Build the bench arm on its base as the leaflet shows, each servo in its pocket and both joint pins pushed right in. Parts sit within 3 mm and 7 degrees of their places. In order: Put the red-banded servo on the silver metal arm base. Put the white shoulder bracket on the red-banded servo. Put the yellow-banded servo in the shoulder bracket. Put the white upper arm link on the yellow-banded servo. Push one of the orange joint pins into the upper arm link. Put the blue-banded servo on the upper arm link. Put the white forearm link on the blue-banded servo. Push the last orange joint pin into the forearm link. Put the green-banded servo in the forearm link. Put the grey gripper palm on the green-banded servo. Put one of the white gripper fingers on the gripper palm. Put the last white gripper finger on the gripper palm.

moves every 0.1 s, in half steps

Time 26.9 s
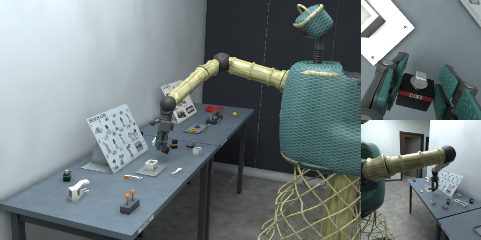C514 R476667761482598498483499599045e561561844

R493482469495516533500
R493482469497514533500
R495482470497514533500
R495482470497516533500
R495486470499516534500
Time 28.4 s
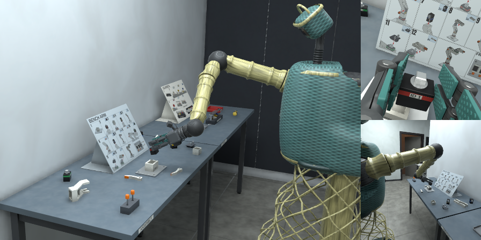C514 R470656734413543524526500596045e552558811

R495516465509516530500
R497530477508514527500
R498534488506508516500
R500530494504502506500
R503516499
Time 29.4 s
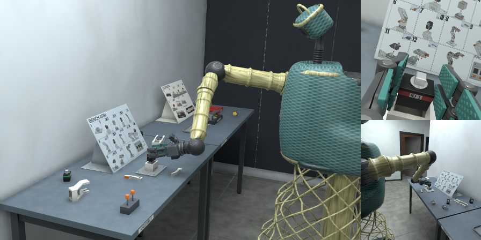C514 R469664728409525534535500594045e548570796

R502514501
R502516501
R502516501
R500514500
R500510500e500502496
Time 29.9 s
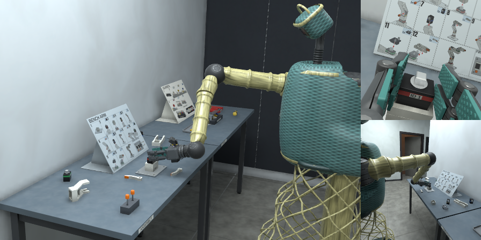C514 R470668728410525535536500593045e547573795

R500506500e500500496
Re500500496
hold
hold
R500504500
R500508500
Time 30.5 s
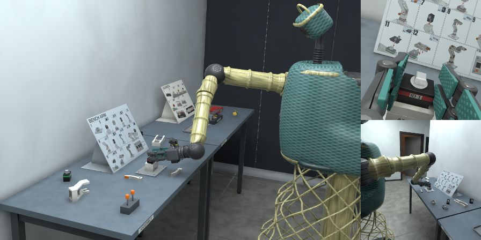C514 R470669728410525535536500593045e547573794

R500512500
R499514502
R497514501
R497516501
hold
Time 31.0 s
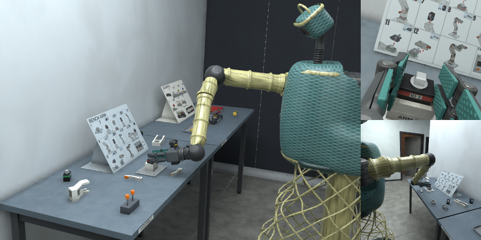C514 R470671728409524535536501593045e547575794

R496514500499500497500
R497508501
R500500500
R500498500
R500496500
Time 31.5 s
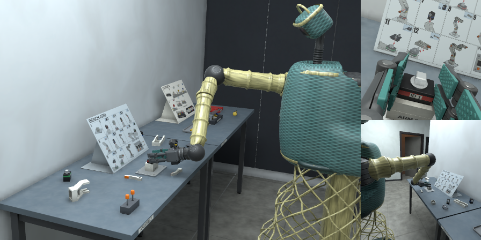C514 R470671728409524535536501593045e547575794

hold
hold
R500498500500500500515
R500500500
hold
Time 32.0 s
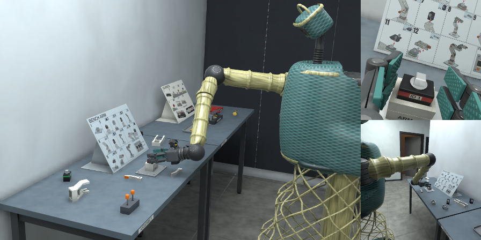C514 R470671729409525535536501593060e547575794

hold
hold
hold
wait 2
R513496495
R528492490
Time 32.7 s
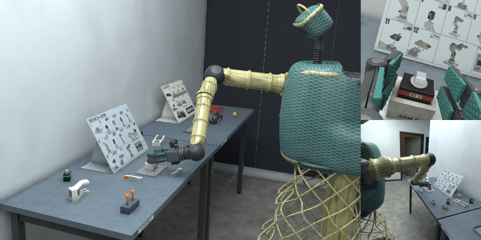C514 R471671728409525534536501593060e547575794

R554486490499500497500
R574484498500502496500e504474512
R577486534497502492500e506466537
R568492570495504487503e509466571
R561498593492506482500e514468597
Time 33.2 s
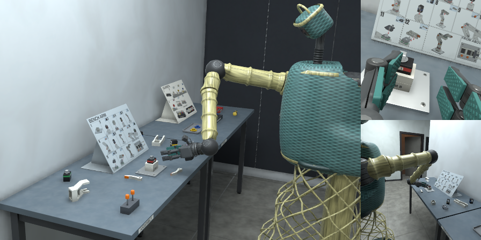C514 R489668734412531535537501593061e549568803

R559500598493506480503e519470601
R558502596491506479500e524468603
R558502596490506476500
R559500598490506476500
R559500598490508476500
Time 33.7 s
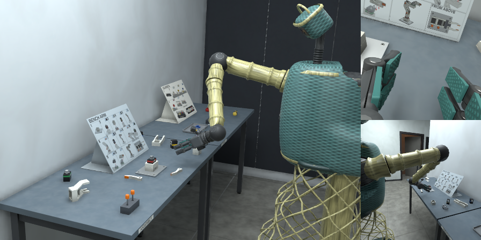C514 R505668760421551535541501591064e556560832

R558500596490508476500
R558502596490506478500e555474607
R560502596490506478500
R558500596491506479500
R556500590492504484500
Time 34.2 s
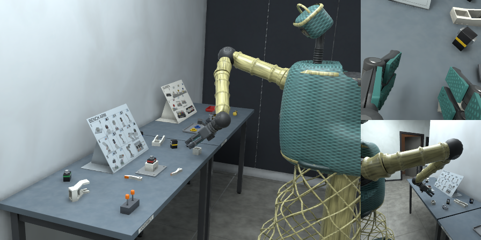C514 R521668786435568533546501589064e572553861

R549500579493504486500
R534500558
R520500534
R509500515
hold
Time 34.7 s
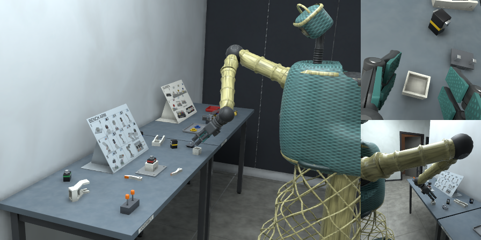C514 R529668799439573531547501588064e584551875

hold
hold
R497510503
R491522505
R486538507
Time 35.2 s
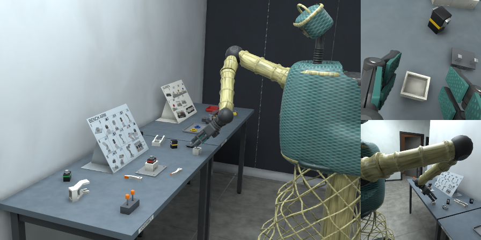C514 R528671800440573532547501588064e583553875

R484548508
R486546507
R491536505500500500488e488520493
R495522502e490510492
R497510501e497506497
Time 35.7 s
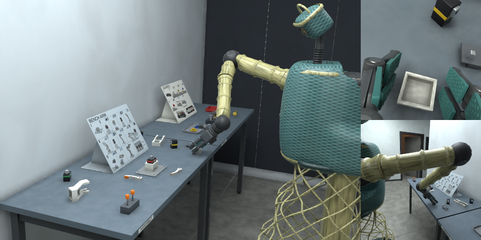C514 R525681802440573532548501588064e579560873

R500504500e500504500
R500502500e500502500
Re500500500
R501500498500500500460
R500498500500500500460
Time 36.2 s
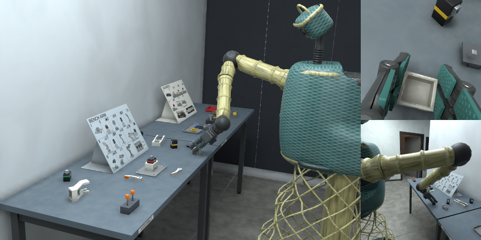C514 R525682802440573532547501588041e579561873

R500498500500500500460
R500500500500500500490
R501500498502500501490
R500500500502500501490
hold
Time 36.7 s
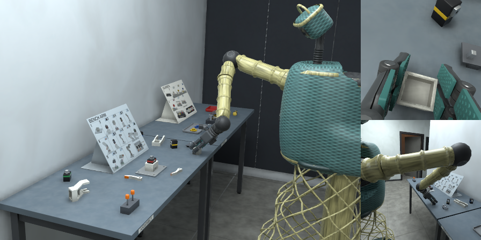C514 R525682802440573532547500588041e579561873

hold
hold
hold
R501486498
R498472495500498500500
R487456484500492500500
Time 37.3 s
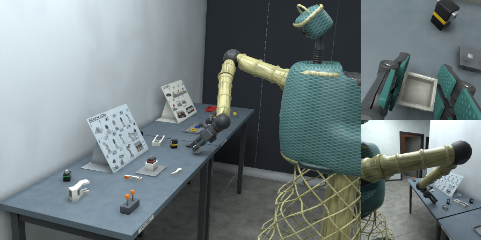C514 R524678801439573531546500589041e580558873

R476448468501484498500
R462456452501476498500
R450470438500468500500
R448480437500464500500
R451482441498462499500
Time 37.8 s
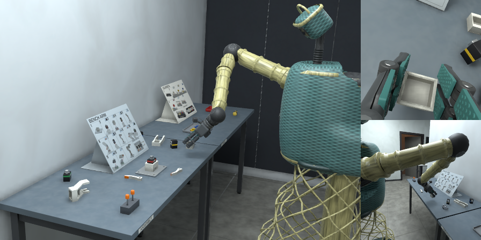C514 R513668787434573515521499598041e579550868

R457482443498462499500
R460484446499464502500e495482485
R461486449499464502500e495480485
R460484451500462500500
R462484452498462499500
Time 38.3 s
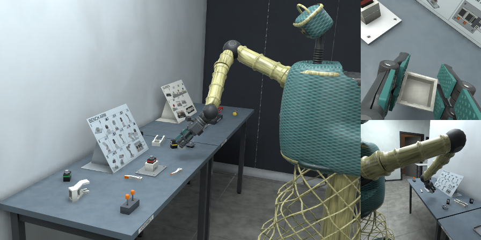C514 R501664773432573492487499599041e577544863

R464486452498462499500
R464486452500462500500
R464486452500464500500
R464486452500464500500
R464486452500464500500
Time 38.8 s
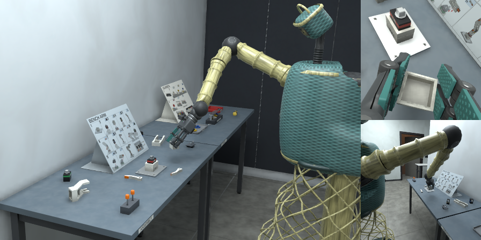C514 R491660760439573469454499589041e575539855

R462484452500462500500
R462484452500462500500
R462484452500464500500
R461482449500464500500
R460482446500464500500
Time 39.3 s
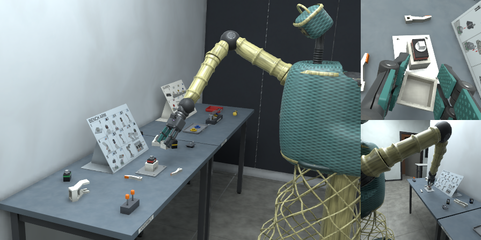C514 R481656746454573450426499567041e570529837

R458482446500464500500
R455482442500464500500
R451484441500466500500e475510420
R453498441500468500500
R458516450500474500500
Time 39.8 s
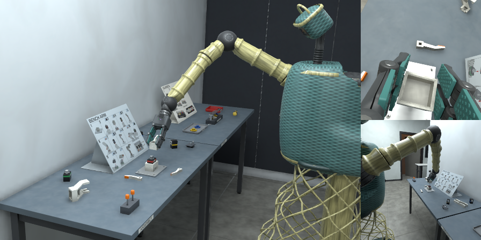C514 R468654730473574438408500540041e563529813

R474524470499484502500
R492524488
R501514498
hold
hold
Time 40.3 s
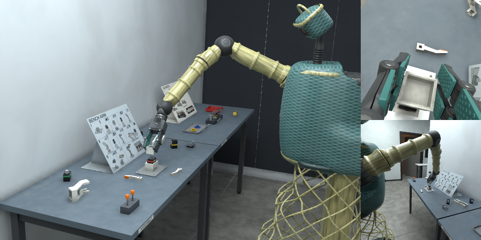C514 R466658727475573437407499536041e559536810

hold
R502504501
R502510501
R503516499498500499500
R501518498
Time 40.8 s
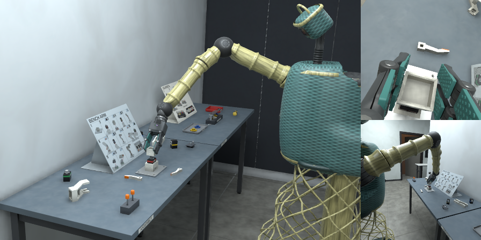C514 R466661727475573436407500536041e558538810

R500516500
R500514500
R500510500
R501508498
hold
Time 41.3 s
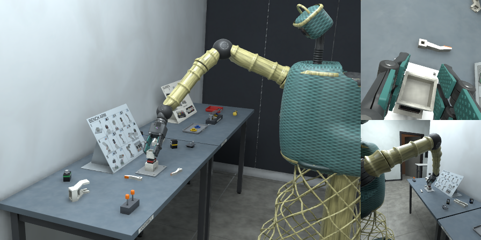C514 R466664727475573436407500536041e557540811

hold
hold
R500504500
R499508497
R499512497
R498516495
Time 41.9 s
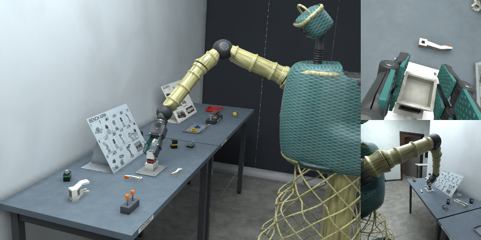C514 R466664727475573436407500536041e557541811

R499520493
R499524493
hold
hold
R500512496
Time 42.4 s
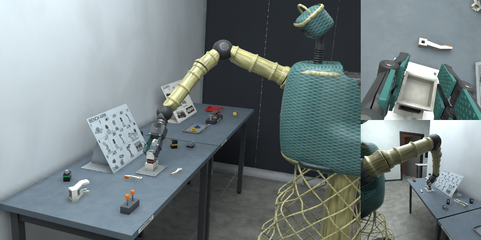C514 R466664727475573436407499536041e557542811

R501502498
R500498500
R502494501
hold
hold
R501496498500500500514
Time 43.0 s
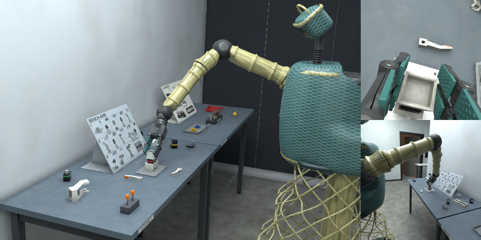C514 R466664727475573436407500536041e557541812

R501500498
hold
hold
hold
hold
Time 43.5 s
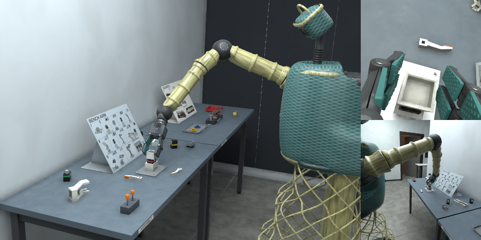C514 R466664727475573436407500536056e557541811

hold
hold
R502490505
R504476512
R511460531500502500500
R517456553500506500500
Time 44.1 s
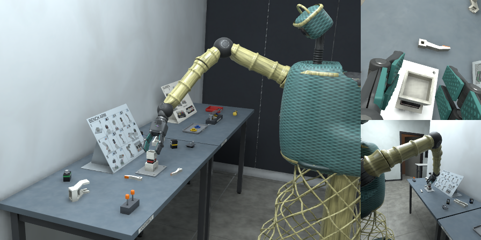C514 R467660730475573436407500536056e559537814

R522472578500512500500
R528496594498518499497
R530510599498522499500
R529510601499524502500
R529508601499524502500
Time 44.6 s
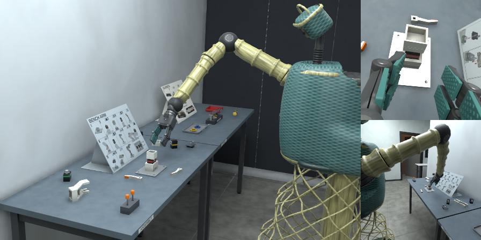C514 R475658755463572441415499552053e569532837

R529510601498526499500
R529512601498528499500
R528510600499528502500
R529508601499528502500
R529510601497528501500
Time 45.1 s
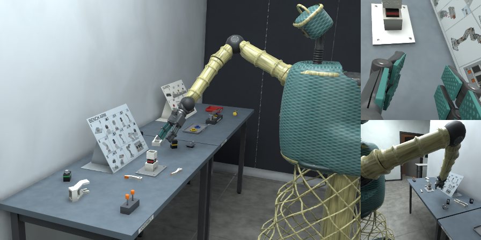C514 R483660783448571452431499573053e583537865

R528510600498526499500
R528510600500526500500
R528508598499524502500
R530510599499522502500e564528570
R528510594499520502500e560520558
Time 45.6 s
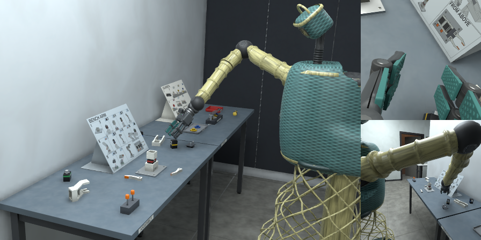C514 R491663812437569464450500587053e601545888

R523508579500514500500e555516549
R516506556500508500500e537510531
R510502534e519500512
R505502515e507496503
Re502498501
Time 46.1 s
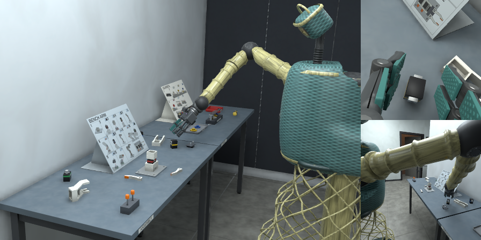C514 R495664826435569468456500590053e610547896

hold
hold
R496510498
R493522497
R489538495
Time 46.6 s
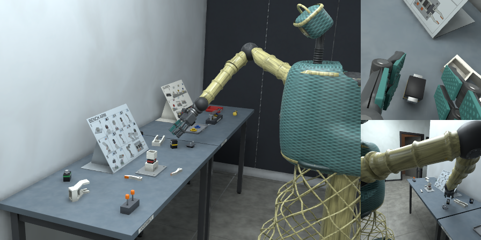C514 R494667825435569469457500590053e609550896

R485550494
R487548495
R489536495502500501487
R495522496
R497510497
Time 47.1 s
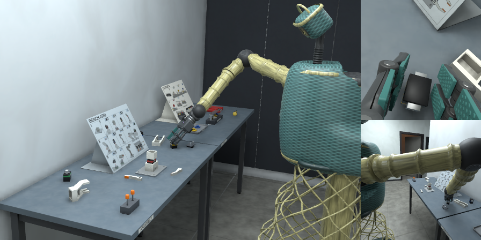C514 R491677824435569469456499590040e605560896

R499504497
hold
R500500500
R500500500500500500460
hold
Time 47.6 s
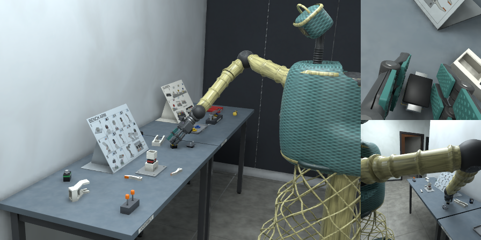C514 R491678824435569469457499590036e604561896

hold
hold
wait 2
R501486498
R500470496
R495452476500504500500
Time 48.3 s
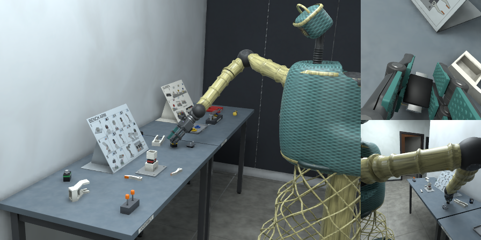C514 R491675824435569469457499590029e605558896

R488442452500510500500
R480450424500516500500
R475462405500520500500
R472468395500524500500
R472468395500526500500
